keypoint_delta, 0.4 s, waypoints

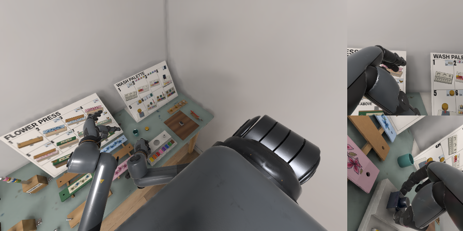R -159 688 281, 33 88 34, -57 -10 82, 17, tips 17 23 123, 25 68 125, 6 45 63, -14 43 56. L -306 462 319, 24 65 73, 79 30 -53, 96, tips 17 13 122, 29 -106 123, 6 -107 125, -18 -107 121. Base. Camera 1535, 0 79 61, 100 0 0

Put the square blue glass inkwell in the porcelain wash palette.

R500489499504501494496499506t500493500i500508500m500500502r500499502 L499500500 B500500501
